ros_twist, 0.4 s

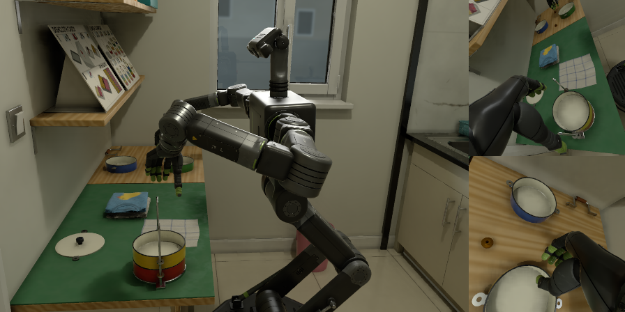R 410 -628 99, -16 13 -98, 87 -45 -20, 29, tips 15 25 124, 21 70 125, 4 69 125, -13 70 122, -27 71 110. L 382 333 295, 0 0 -100, -35 94 0, 96, tips 15 12 123, 21 -106 124, 4 -106 125, -13 -107 122, -28 -104 102. Base. Camera 378 1332 700, -15 -94 -31, -99 15 3

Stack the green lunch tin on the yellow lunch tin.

right_twist: {linear: {x: -0.004, y: -0.022, z: -0.049}, angular: {x: 0.01, y: 0.00, z: 0.02}}
right_gripper: {position: 0.029}
right_thumb: {thumb_x: 0.000, thumb_y: 0.000, thumb_z: 0.000}
right_index: {index_x: 0.000, index_y: 0.000, index_z: 0.000}
right_middle: {middle_x: 0.000, middle_y: 0.000, middle_z: 0.000}
right_ring: {ring_x: 0.000, ring_y: 0.000, ring_z: 0.000}
right_little: {little_x: 0.000, little_y: 0.000, little_z: 0.000}
left_twist: {linear: {x: 0.000, y: 0.001, z: 0.000}, angular: {x: 0.00, y: 0.00, z: 0.00}}
left_gripper: {position: 0.096}
left_thumb: {thumb_x: 0.000, thumb_y: 0.000, thumb_z: 0.000}
left_index: {index_x: 0.000, index_y: 0.000, index_z: 0.000}
left_middle: {middle_x: 0.000, middle_y: 0.000, middle_z: 0.000}
left_ring: {ring_x: 0.000, ring_y: 0.000, ring_z: 0.000}
left_little: {little_x: 0.000, little_y: 0.000, little_z: 0.000}
cmd_vel: {linear: {x: 0.000, y: 0.000}, angular: {z: 0.000}}
